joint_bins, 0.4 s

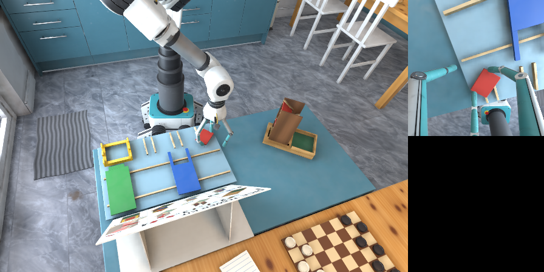R joints 48 124 -89 134 80 -44 -134, 176 -577 774, 0 0 -100, -85 53 0, 83, tips 0 -61 200, 39 18 201, -38 16 201. Torso joints 298. Base. Camera 47 -1192 1572, 10 61 -78, 99 -7 7

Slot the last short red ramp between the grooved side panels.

128 133 135 131 136 124 123 101 128 128 128 128 128 128 128 128 128 128 128 128 128
